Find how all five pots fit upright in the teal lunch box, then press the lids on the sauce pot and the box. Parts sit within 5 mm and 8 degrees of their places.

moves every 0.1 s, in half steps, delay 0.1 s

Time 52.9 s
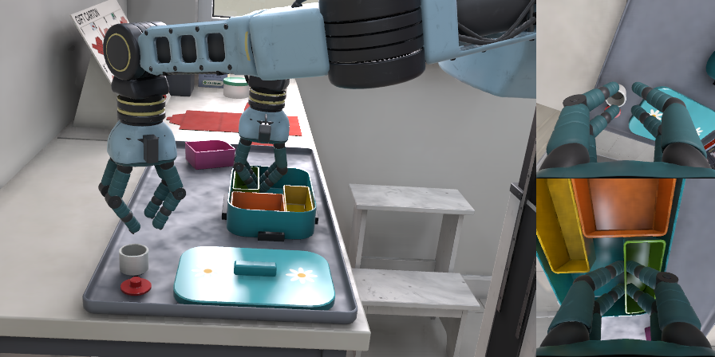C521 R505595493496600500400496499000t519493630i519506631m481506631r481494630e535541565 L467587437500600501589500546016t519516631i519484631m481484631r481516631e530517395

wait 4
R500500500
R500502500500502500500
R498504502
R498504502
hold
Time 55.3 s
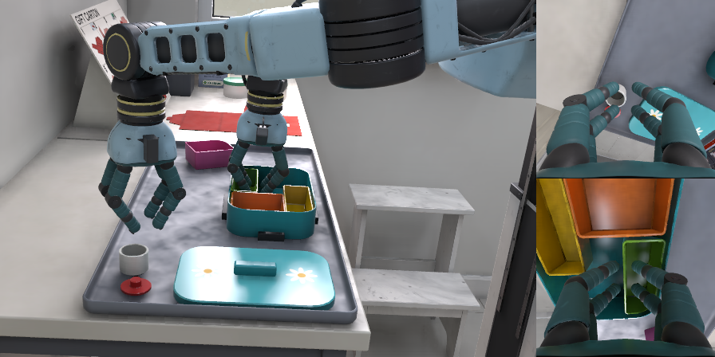C521 R504596493496600500400496500016t519484631i519516631m481516631r481485631e535541564 L467587437500600501589500546016t519516631i519484631m481484631r481516631e530517395

R502474500 L502500500t500494498i500509497m500509497r500492497
R502454498 L502502500t500498499i500503499m500503499r500497499
R502442500500498500500e486476502 L502504500t500495498i500508497m500508497r500493497
R496440510500486500500 L502504500t500503501i500497502m500497502r500503502
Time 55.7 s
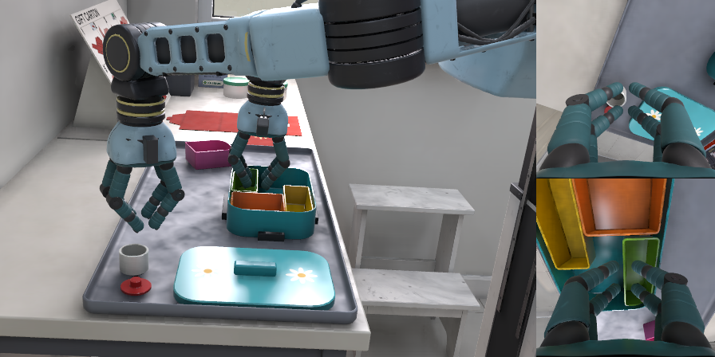C521 R504591493496600500400496500016t519484631i519516631m481516631r481485631e535540565 L467587437500600501589500546007t519512630i519489629m481489629r481511629e530517395

R491450520500474498500 L504506500
R487464530500462498500 L504506500
R483474531500458498500 L504506500
R483482533500458498500 L504504500
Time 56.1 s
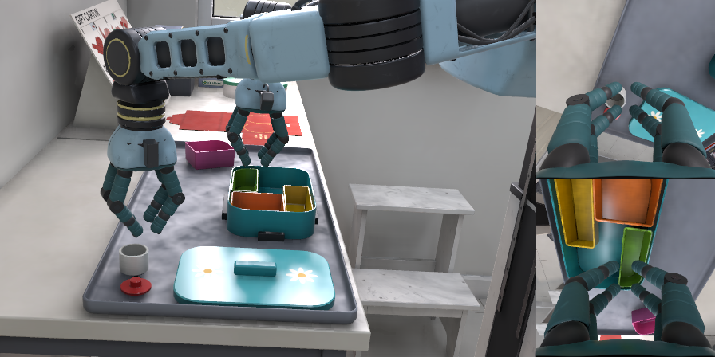C521 R502582497496600499401496483016t519484631i519516631m481516631r481485631e533535567 L467588437500600501589500546011t519514631i519487631m481487631r481513631e530517395

R483488531502458498500 L504506502
R485494532502458498500 L504506502
R485498532502456498500 L504506500
R487498532502456498500 L502506500
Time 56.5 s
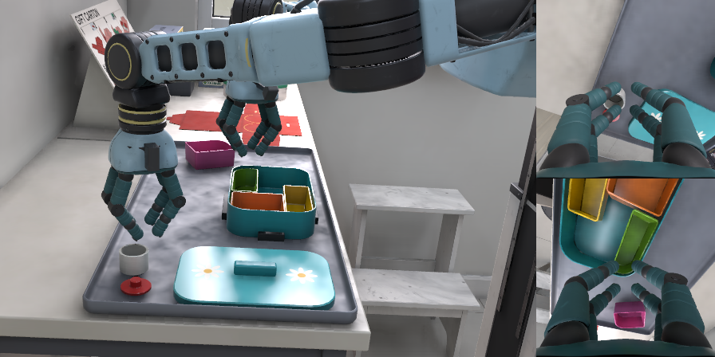C521 R499581502498600499409498458016t519484631i519516631m481516631r481485631e533532571 L467590437500600501589500546012t519515631i519486631m481486631r481514631e530518396

R487498530502456498500 L502506500
R485500530500458498500 L502506500
R485500530500458498500 L504506500
R487500530502458500500 L504506500
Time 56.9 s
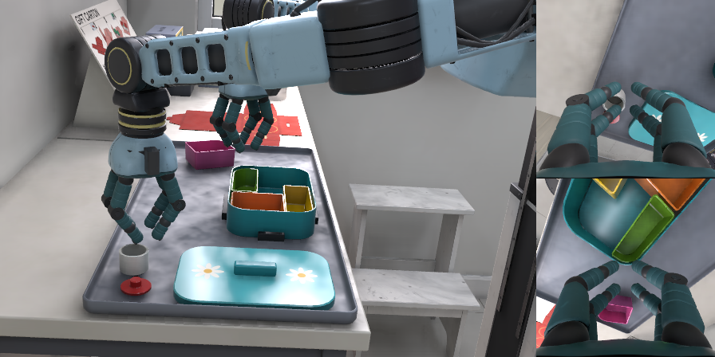C521 R496581508500600499424499435016t519484631i519516631m481516631r481485631e534530574 L467591437500600501589500546012t519515631i519486631m481486631r481514631e530518396

R487500530502458500500 L502506500
R487500530502458500500 L502506498
R487502530502456498500 L502506498
R487502530502456500500 L504506498
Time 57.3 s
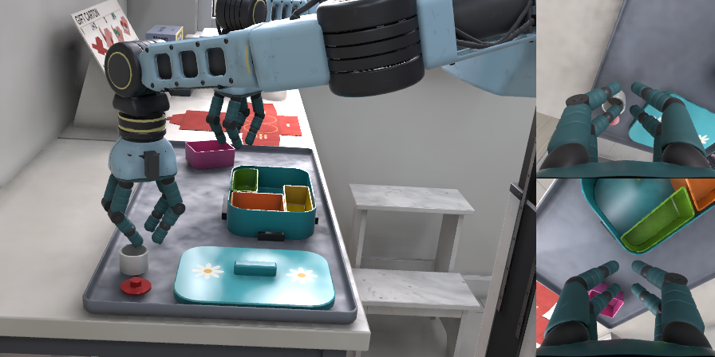C521 R493581513500600500443500418016t519484631i519516631m481516631r481485631e535528577 L467592437500600501589500546012t519515631i519486631m481486631r481514631e530519396

R487502528502458500500 L504504500
R487502528502458500500 L502506500
R487502528502458500500 L502506500
R487502528502456500500 L502506500
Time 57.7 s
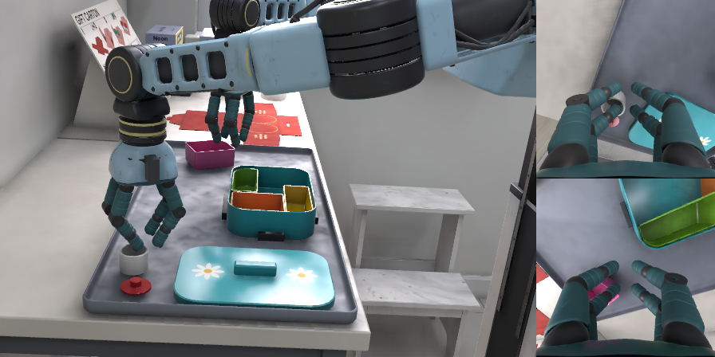C521 R491582518501600501467501406016t519484631i519516631m481516631r481485631e536526579 L467593437500600501589500546012t519515631i519486631m481486631r481514631e530519396

R489502528502458500500 L502504500
R487504528502458500500 L502504500
R487506528502458500500e500488508 L502506500
R485508528502456500500 L502506498
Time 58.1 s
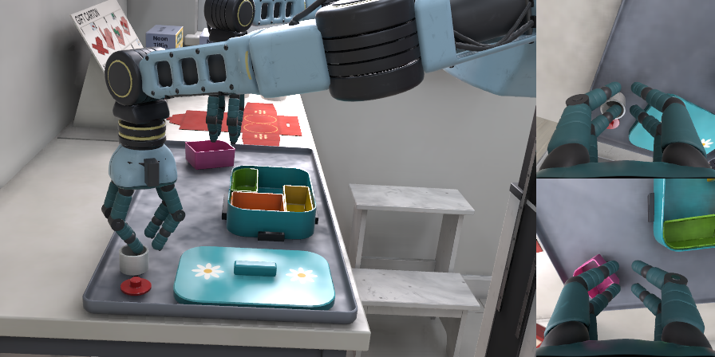C521 R488582523500600502493502400016t519484631i519516631m481516631r481485631e537525581 L467595437500600501589500546012t519515631i519486631m481486631r481514631e530520397

R487508528502456502500 L504506498
R487508526502458502500 L504504498
R487510526502458502500 L504506498
R487510522502462500500 L502506498
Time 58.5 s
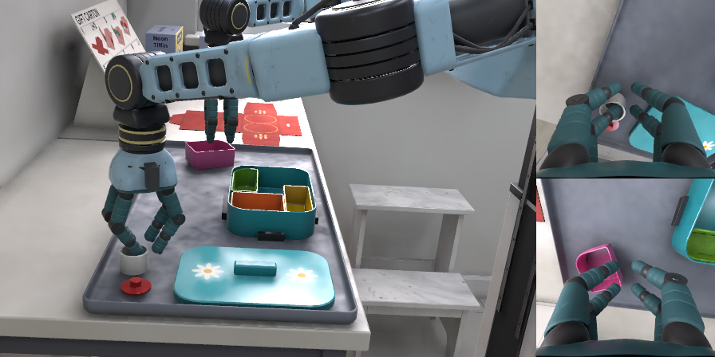C521 R485584528499600503520503402016t519484631i519516631m481516631r481485631e537523583 L467596437500600501589500546012t519515631i519486631m481486631r481514631e530521397

R489508520502466500500
R491506516502472500500 L502504500
R496506512502480502500
R500504506500488502500
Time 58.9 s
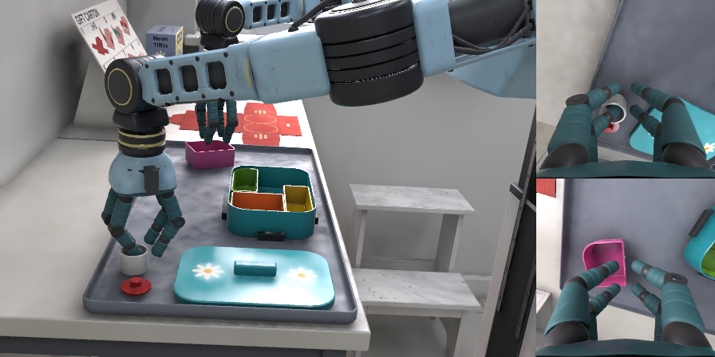C521 R483586531499600504539504408016t519484631i519516631m481516631r481485631e538523584 L467597436500600501589500546012t519515631i519486631m481486631r481514631e530521397

hold
hold
hold
Lt500496500i500505500m500505500r500495500
hold
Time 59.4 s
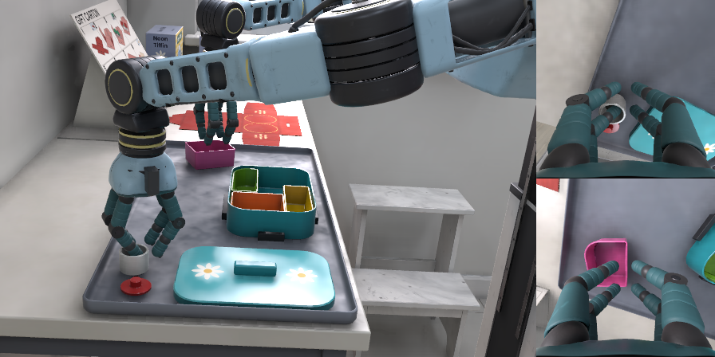C521 R483586532498600503542504410016t519484631i519516631m481516631r481485631e538523584 L467597436500600501589500546012t519514631i519486631m481486631r481514631e530521397

Li500505500m500505500
Lt500496500i500505500m500505500r500495500
Lt500496500i500505500m500505500r500495500
Lm500505500r500495500
